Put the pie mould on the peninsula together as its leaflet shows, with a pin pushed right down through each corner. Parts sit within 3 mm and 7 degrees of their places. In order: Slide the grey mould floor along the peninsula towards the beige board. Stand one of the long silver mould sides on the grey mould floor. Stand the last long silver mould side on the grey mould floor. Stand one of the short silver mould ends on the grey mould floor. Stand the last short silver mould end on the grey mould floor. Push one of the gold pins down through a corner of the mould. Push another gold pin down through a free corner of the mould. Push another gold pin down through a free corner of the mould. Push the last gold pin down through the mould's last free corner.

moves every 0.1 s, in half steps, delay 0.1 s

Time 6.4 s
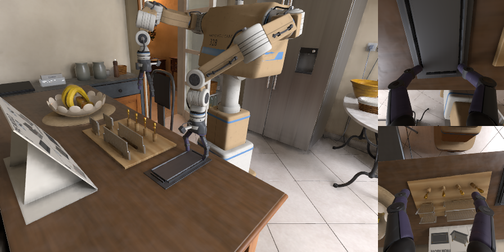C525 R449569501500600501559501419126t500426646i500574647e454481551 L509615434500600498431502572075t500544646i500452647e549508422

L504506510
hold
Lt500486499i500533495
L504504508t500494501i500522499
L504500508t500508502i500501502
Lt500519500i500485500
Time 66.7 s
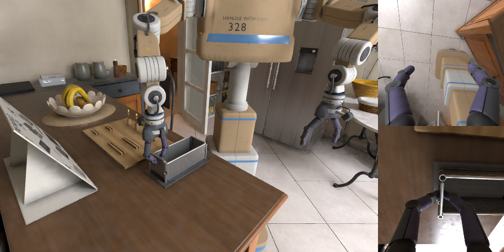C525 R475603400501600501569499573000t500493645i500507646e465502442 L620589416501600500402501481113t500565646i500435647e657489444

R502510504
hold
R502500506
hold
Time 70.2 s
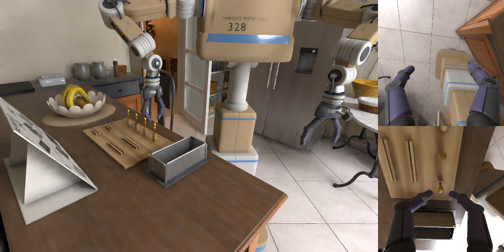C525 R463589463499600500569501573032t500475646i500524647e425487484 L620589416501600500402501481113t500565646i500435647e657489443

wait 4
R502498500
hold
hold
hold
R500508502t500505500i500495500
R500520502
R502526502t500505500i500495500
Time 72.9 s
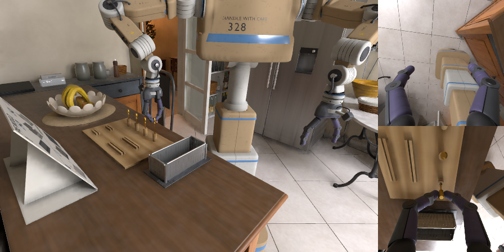C525 R463588462499600499569501573007t500489645i500512646e425487484 L620589416501600500402501481113t500565646i500435647e657489444

R500448502
R502470500
hold
hold
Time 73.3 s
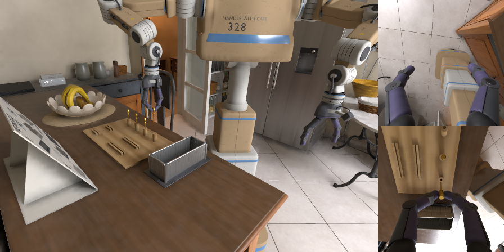C525 R463578462499600499569502573006t500489645i500512646e423483487 L620589416501600500402501481113t500565646i500435647e657489444

hold
R518488490
R535482473
R555482455500500500500
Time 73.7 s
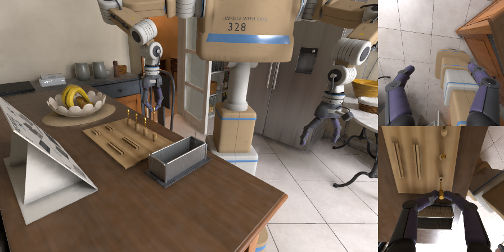C525 R464577461499600499569501573006t500489645i500512646e424483485 L620589416501600500402501481113t500565646i500435647e657489444

R571486442e542516401
R581490436502500498500e556504391
R585494436e568490388
R589496442e578484394
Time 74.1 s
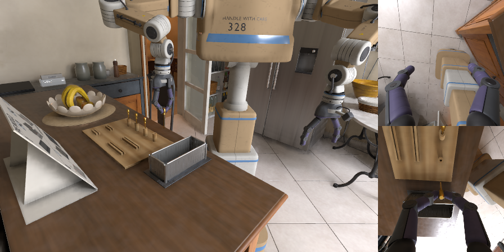C525 R478575450500600500569500573006t500489645i500512646e432487466 L620589416501600500402501481113t500565646i500435647e657489444

R595494446e590476398
R599492452e592478412
R601494460e598478424
R599496466500500498500e597482438
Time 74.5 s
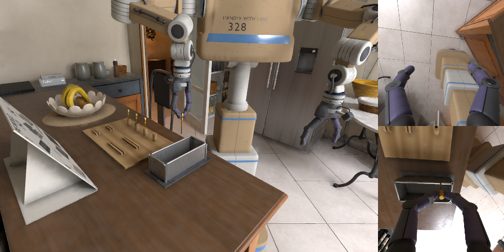C525 R497575438500600501569500573006t500489645i500512646e450483446 L620589416501600500402501481113t500565646i500435647e657489444

R593496472e591490452
R570504482
R548508491
R522508498
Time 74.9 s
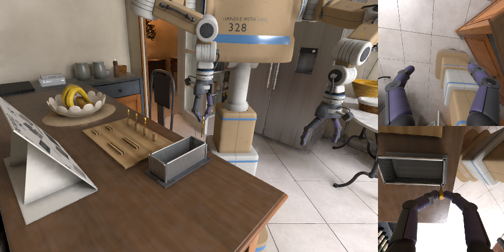C525 R516575431500600501569499573006t500489645i500512646e468481435 L620589416501600500402501481113t500565646i500435647e657489444

R508504500
R502500502
hold
hold
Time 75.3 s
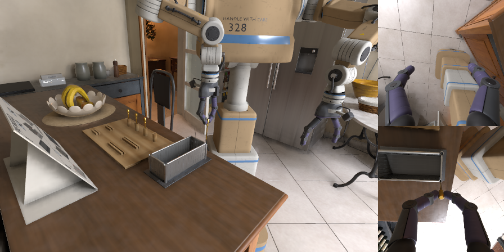C525 R519576430500600501569499573006t500489645i500512646e472482434 L620589416501600500402501481113t500565646i500435647e657489444

R500498502
hold
R500506502
R498514504500500498500
R498518504
R498518502
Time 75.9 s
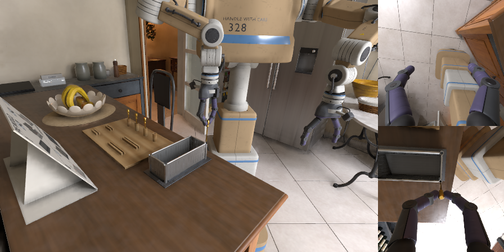C525 R519578430501600501569499573006t500489645i500512646e471483434 L620589416501600500402501481113t500565646i500435647e657489444

R500512502
R500504502
hold
R500498502
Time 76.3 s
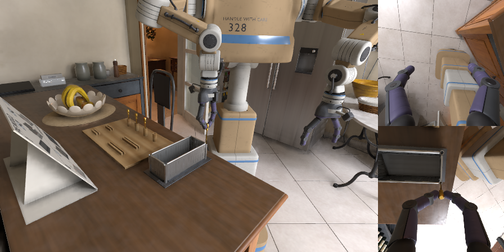C525 R519581430501600501569498573006t500489645i500512646e471485435 L620589416501600500402501481113t500565646i500435647e657489444

hold
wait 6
R500512504
R500526504
R500536502
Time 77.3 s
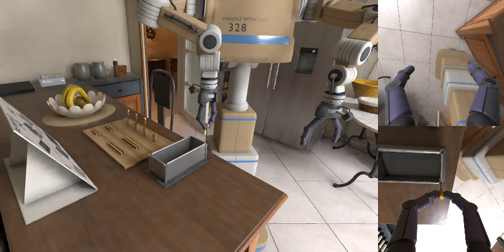C525 R519583430501600501569499573006t500489645i500512646e471486435 L620589416501600500402501481113t500565646i500435647e657489444

R500538500
R500540502
R500538502498500500500
R500530502
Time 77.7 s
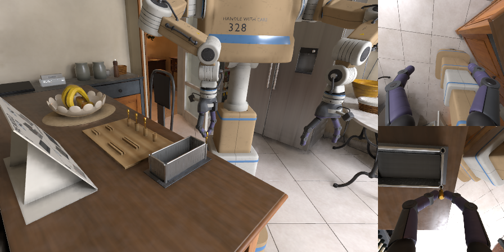C525 R519591430501600501569498573006t500489645i500512646e473492436 L620589416501600500402501481113t500565646i500435647e657489444

R500522504
R500512504
R500504504
hold
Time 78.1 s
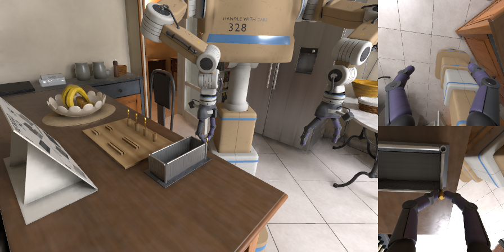C525 R519596430501600500569499573006t500489645i500512646e474496436 L620589416501600500402501481113t500565646i500435647e657489444

hold
R498502502
hold
Rt500511495i500482492
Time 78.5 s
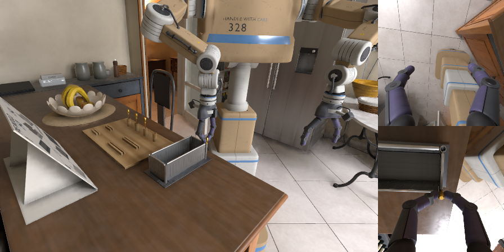C525 R519597430501600500569499573006t500489645i500512646e474496436 L620589416501600500402501481113t500565646i500435647e657489444

R498500504t500504499i500494498
Rt500499500i500501500
Rt500497500i500503500
Rt500495500i500504500
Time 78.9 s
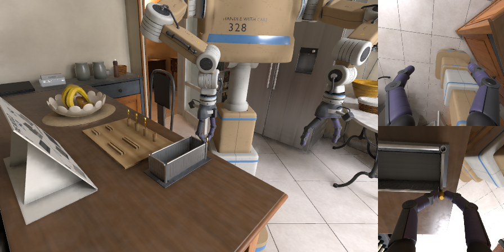C525 R519596430501600500569499573008t500488646i500513646e474496436 L620589416501600500402501481113t500565646i500435647e657489444

R500496502t500487500i500512500
Rt500485500
Rt500488500i500508500
Rt500497500i500503500
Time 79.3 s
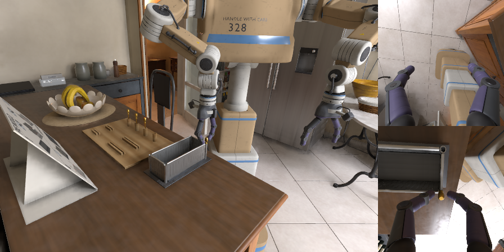C525 R519597430501600500569499573029t500476646i500522647e474496436 L620589416501600500402501481113t500565646i500435647e657489444

R500486502t500502501i500499500
R498466502i500499500
R484450502
R458444505t500501500
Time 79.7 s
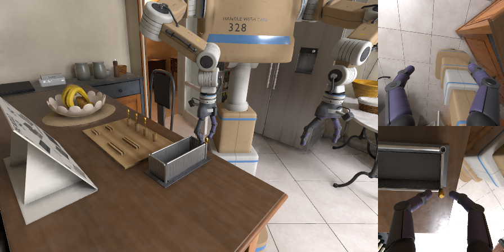C525 R519594430501600500569499573034t500474646i500524646e473494436 L620589416501600500402501481113t500565646i500435647e657489444

R428454510e436456517
R408478512e427468530
R398496518500500502500e421486542
R399502528
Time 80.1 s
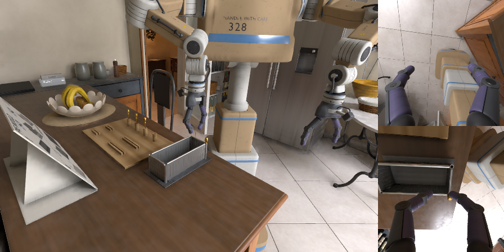C525 R505585431501600500569499573033t500475646i500524646e460486440 L620589416501600500402501481113t500565646i500435647e657489444

R401498538
R405494544
R405494554500500502500
R413496564
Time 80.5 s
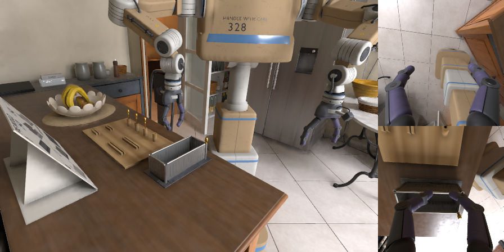C525 R484586438501600500569500573033t500475646i500524646e442484453 L620589416501600500402501481113t500565646i500435647e657489444

R424498570500500502500
R428498576
R434498580500500502500
R442498581
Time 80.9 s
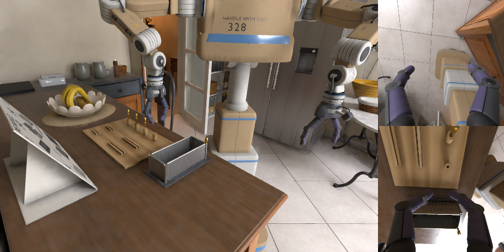C525 R467585452500600500569500573033t500475646i500524646e428483473 L620589416501600500402501481113t500565646i500435647e657489444

R444498585
R446496583
R452504571
R469516547500500502500
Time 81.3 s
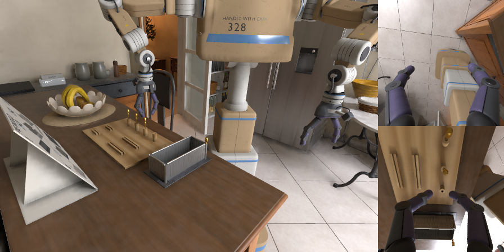C525 R454585469500600500569501573033t500475646i500524646e422480495 L620589416501600500402501481113t500565646i500435647e657489444

R488520522
R496514508
R500504504
hold
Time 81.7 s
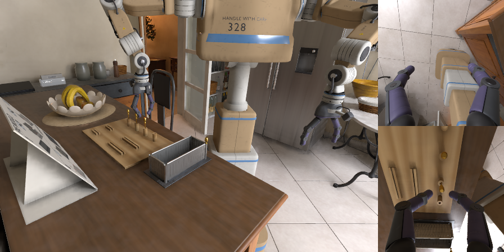C525 R450589475499600500569501573033t500475646i500524646e421479500 L620589416501600500402501481113t500565646i500435647e657489443

hold
hold
hold
R504498500
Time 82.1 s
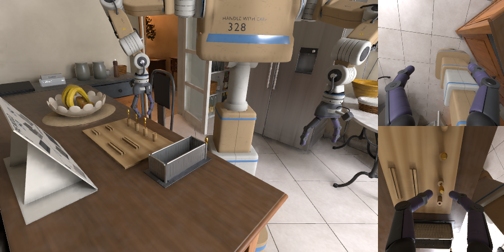C525 R450589476499600500569501573033t500475646i500524646e421479500 L620589416501600500402501481113t500565646i500435647e657489444

hold
hold
hold
R504508504t500505500i500495500
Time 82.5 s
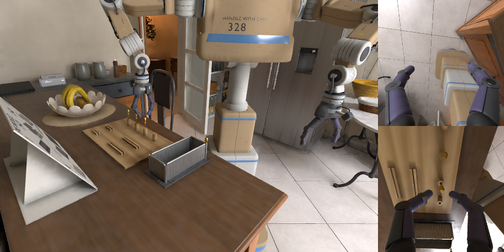C525 R450589475499600500569501573033t500475646i500524646e421479500 L620589416501600500402501481113t500565646i500435647e657489444

R504520504
R504526504t500505500i500495500
R504524504t500505500i500495500
R502514502t500505500i500495500
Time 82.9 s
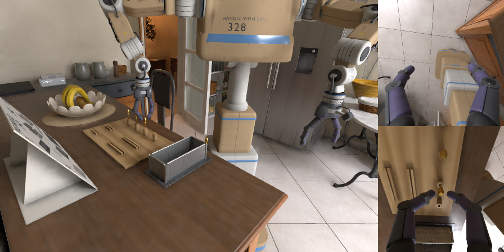C525 R450594476499600500569501573023t500480646i500520646e422480496 L620589416501600500402501481113t500565646i500435647e657489444

R502506502t500505500i500495500
Rt500505500i500495500
Rt500505500i500495500
Rt500505500i500495500
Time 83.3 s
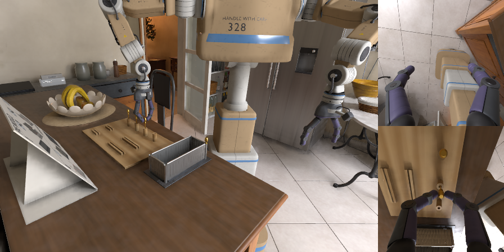C525 R450596476499600500569501573011t500486646i500514647e422481494 L620589416501600500402501481113t500565646i500435647e657489444

Rt500503498i500495498
Rt500509496i500486494
Rt500515493i500478489
Rt500516492i500477488
R502494502t500517492i500477488
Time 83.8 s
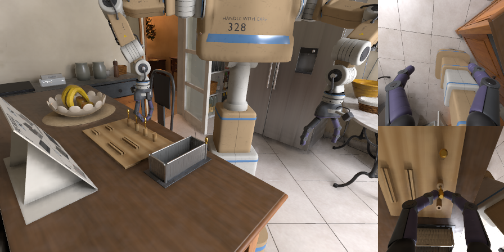C525 R450596476499600500569501573007t500488646i500512646e422481494 L620589416501600500402501481113t500565646i500435647e657489444

R500480502
R500460502t500516493
R502440504
R502428502e495474542
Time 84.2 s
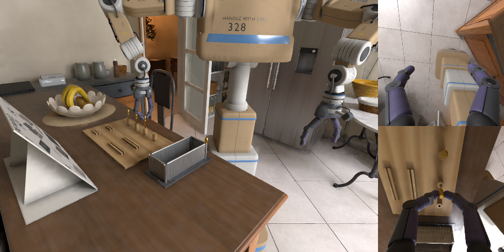C525 R450592476499600500569501573007t500489646i500512646e421480498 L620589416501600500402501481113t500565646i500435647e657489444

R502434502500500500500e499476532
R502450500
R502470502
hold
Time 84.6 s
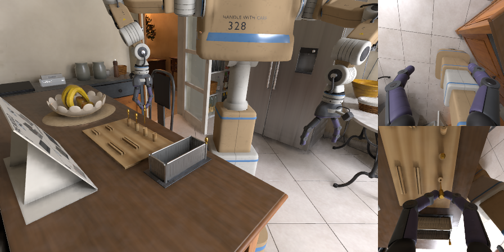C525 R450579476499600499569501573007t500489646i500512646e421475506 L620589416501600500402501481113t500565646i500435647e656489444

hold
hold
R508488484
R517482462
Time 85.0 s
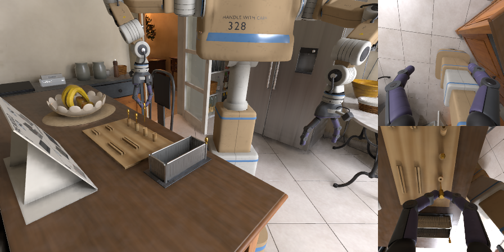C525 R450578475499600500569501573007t500489646i500512646e421475507 L620589416501600500402501481113t500565646i500435647e656489444

R529482435
R534488413
R538492401502500500500
R540494401e524524397
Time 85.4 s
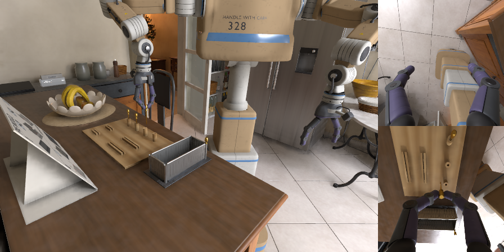C525 R456575460499600500569501573007t500489646i500512646e422478493 L620589416501600500402501481113t500565646i500435647e656489444

R542494401
R542494403500500500500
R544494401
R544496401500500500500
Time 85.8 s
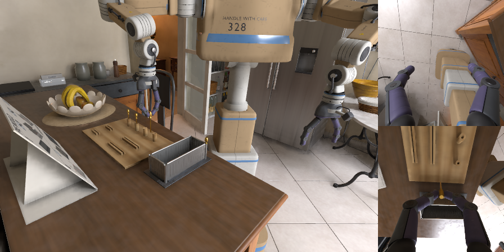C525 R464575438500600501569500573007t500489646i500512646e428482472 L620589416501600500402501481113t500565646i500435647e657489444

R542498399
R542500399
R544498403498500500500
R546494403
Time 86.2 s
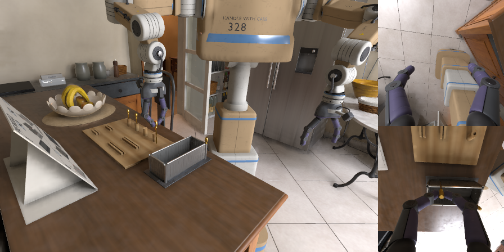C525 R473575416500600502569499573007t500489646i500512646e440484455 L620589416501600500402501481113t500565646i500435647e657489444

R544494405500500500500e592490428
R540496405e603484434
R528500427
R519506458
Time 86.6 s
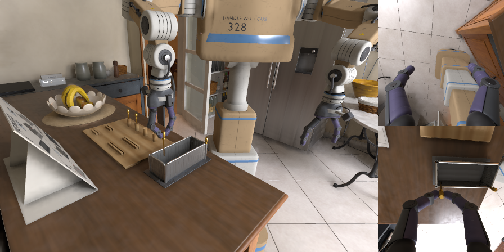C525 R482575396501600503569497572007t500489646i500512646e459483440 L620589416501600500402501481113t500565646i500435647e657489444

R508508484
R502504496
R498500500498500500500
R500498502
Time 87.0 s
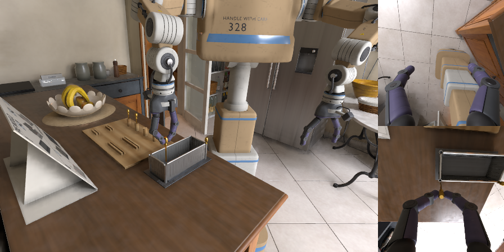C525 R483577392500600502569498572007t500489646i500512646e467484436 L620589416501600500402501481113t500565646i500435647e657489444

hold
hold
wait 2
R500496508
hold
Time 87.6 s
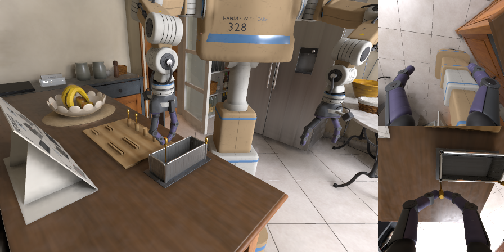C525 R483577392501600502569498573007t500489646i500512646e467484436 L620589416501600500402501481113t500565646i500435647e657489444

hold
hold
R500504506
R498512508498500500500
R498516508
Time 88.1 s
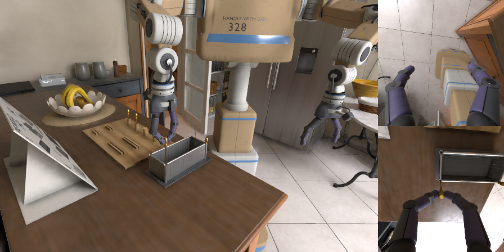C525 R483577392501600502569498573007t500489646i500512646e466484437 L620589416501600500402501481113t500565646i500435647e657489444

R500514506
R502506504
R502500502
hold
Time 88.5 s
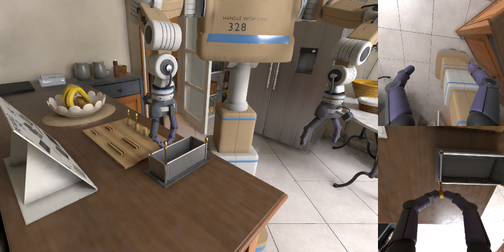C525 R483581393501600501569499573007t500489646i500512646e466486437 L620589416501600500402501481113t500565646i500435647e657489444

R500498504
hold
hold
R502512504
R502526504
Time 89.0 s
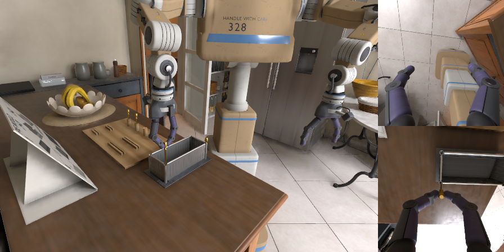C525 R483581392501600501569499573007t500489646i500512646e466486437 L620589416501600500402501481113t500565646i500435647e657489444

R502534504
R502536502
R502538504
R502534504
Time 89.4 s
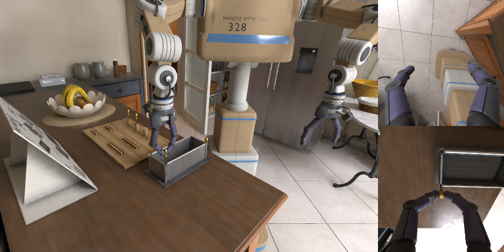C525 R483589392501600501569499573007t500489646i500512646e470491437 L620589416501600500402501481113t500565646i500435647e657489444

R500528504
R500522506
R500512506
R500504506
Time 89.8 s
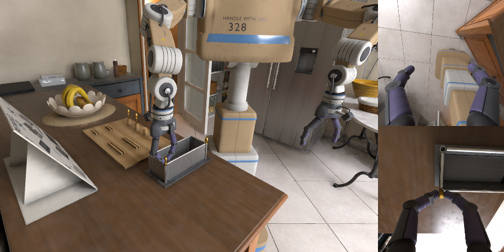C525 R483596392501600501569499573007t500489646i500512646e474496437 L620589416501600500402501481113t500565646i500435647e657489444

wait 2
R500498506t500512494i500482492
Rt500504499i500494498
Rt500499500i500501500
Rt500497500i500503500
Rt500495500i500504500
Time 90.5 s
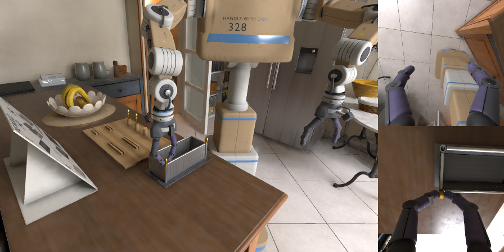C525 R483596392501600501569499573010t500487646i500514646e474496437 L620589416501600500402501481113t500565646i500435647e657489444

R500496506t500486500i500513500
Rt500488500i500511500
Rt500493500i500507500
hold
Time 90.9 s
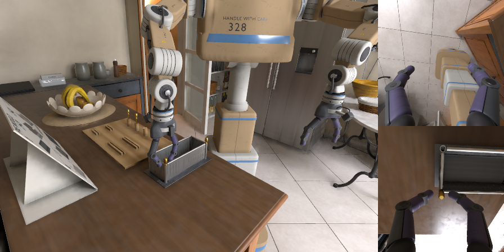C525 R483596392501600501569499573033t500475646i500524646e474496437 L620589416501600500402501481113t500565646i500435647e657489444

R500480506
R500458506
R491446528
R473444559
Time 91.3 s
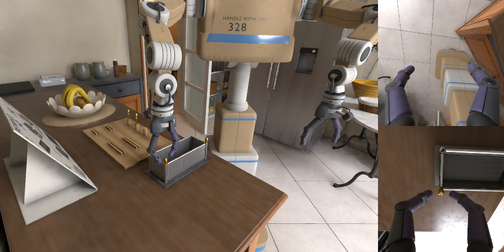C525 R483591393500600501569499573034t500475646i500525646e471494437 L620589416501600500402501481113t500565646i500435647e657489444

R460460583
R452482599
R448496605e415488564
R446498605
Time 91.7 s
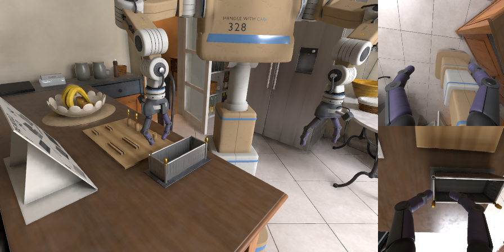C525 R474585410500600500569500573034t500475646i500525646e450488447 L620589416501600500402501481113t500565646i500435647e657489444

R450498605
R452498605
R452498605500500500500
R454498603
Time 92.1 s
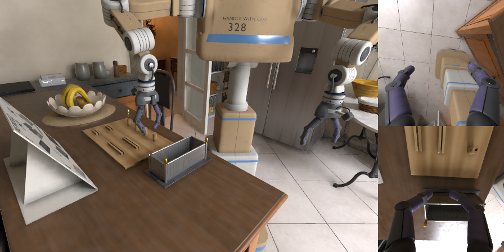C525 R463585431500600500569500573034t500475646i500525646e434486463 L620589416501600500402501481113t500565646i500435647e657489444

R454498605
R454498607
R454498607
R454500605500500502500
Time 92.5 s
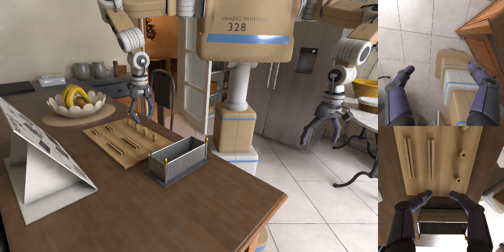C525 R453585453500600500569500573034t500475646i500525646e425483482 L620589416501600500402501481113t500565646i500435647e657489444

R454498607
R452494607
R456494603e498464596
R460496603
